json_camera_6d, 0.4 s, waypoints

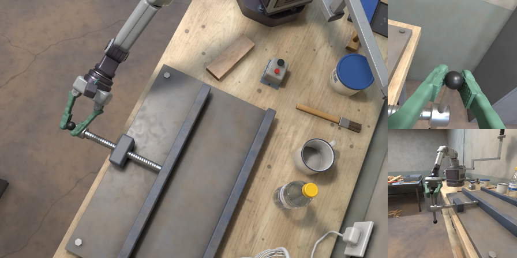R -299 -4 946, -53 84 8, -84 -54 6, 14. Camera 1949, 6 -26 -96
{"arm": {"position": [-0.299, -0.004, 0.946], "rotation": [-0.091, 0.040, -0.995, -0.842, -0.537, 0.055], "gripper": 0.014}}

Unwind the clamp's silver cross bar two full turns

{"arm": {"position": [-0.270, -0.066, 0.985], "rotation": [-0.092, 0.044, -0.995, -0.845, -0.532, 0.055], "gripper": 0.010}}
